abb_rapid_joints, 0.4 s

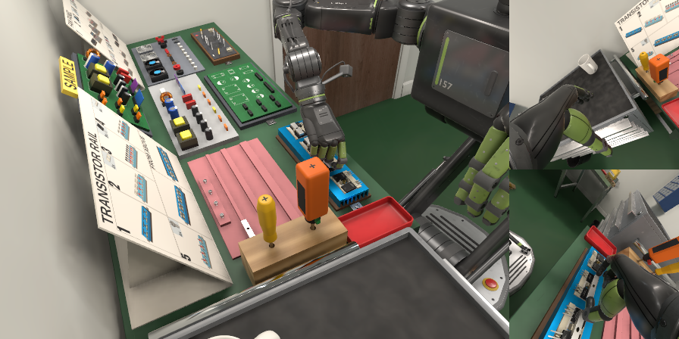R joints 94 51 -93 118 100 -52 -22, 401 -90 842, 9 -1 -100, 10 100 0, 30, tips 16 16 108, 16 77 108, 7 45 64, -10 42 58, -22 41 52. L joints 102 50 -46 97 76 -115 38, 458 289 1124, 0 0 -100, -100 0 0, 96, tips 15 12 123, 21 -106 124, 4 -106 125, -13 -107 122, -28 -104 102. Torso joints 274. Base. Camera 814 425 1431, -30 -67 -68, -87 49 -10
T_ROB_R: MoveAbsJ [94.0,51.5,-93.4,118.2,100.5,-52.1,-22.3], vmax, fine, tool0;
T_ROB_R: g_MoveTo 29.6;
T_ROB_R: Set_thumb [16.3,16.4,107.7];
T_ROB_R: Set_index [15.8,77.2,108.5];
T_ROB_R: Set_middle [6.6,44.8,64.0];
T_ROB_R: Set_ring [-9.7,41.7,57.6];
T_ROB_R: Set_little [-21.7,41.2,52.1];
T_ROB_L: MoveAbsJ [102.0,50.0,-46.1,97.4,76.1,-115.3,38.3], vmax, fine, tool0;
T_ROB_L: g_MoveTo 96.0;
T_ROB_L: Set_thumb [15.0,12.0,123.1];
T_ROB_L: Set_index [21.1,-105.6,124.2];
T_ROB_L: Set_middle [4.0,-106.2,125.3];
T_ROB_L: Set_ring [-12.6,-106.9,121.5];
T_ROB_L: Set_little [-28.1,-104.4,102.2];
Set_torso [273.8];
Set_base [0.0,0.0,0.0];

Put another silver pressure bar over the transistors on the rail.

T_ROB_R: MoveAbsJ [92.5,50.3,-92.4,114.5,106.8,-54.7,-25.4], vmax, fine, tool0;
T_ROB_R: g_MoveTo 14.0;
T_ROB_R: Set_thumb [16.0,19.2,107.0];
T_ROB_R: Set_index [15.8,74.5,107.8];
T_ROB_R: Set_middle [6.6,44.7,64.5];
T_ROB_R: Set_ring [-9.8,41.5,57.8];
T_ROB_R: Set_little [-21.1,40.4,52.8];
Set_base [0.1,-0.2,0.0];
